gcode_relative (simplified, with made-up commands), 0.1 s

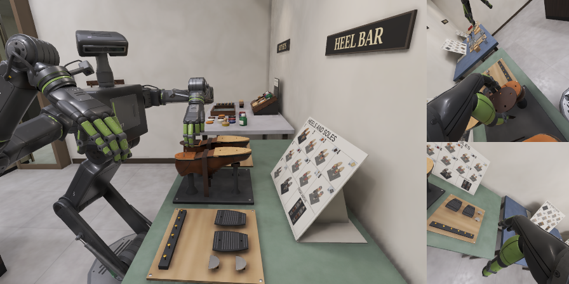R 399 -451 1122, 0 0 -100, 100 0 0, 96, tips 15 -12 123, 21 106 124, 4 106 125, -13 107 122, -28 104 102. L 422 -54 1015, 0 -2 -100, -21 98 -2, 54, tips 15 -12 124, 23 -81 126, 6 -81 125, -10 -41 59, -21 -40 54. Base. Camera 771 -802 1285, -31 89 -32, 95 32 -4

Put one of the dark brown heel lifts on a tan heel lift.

T2 G91 G1 X-1.6 Y-9.0 Z-3.2 A0.0 B0.0 C0.0 S39.6
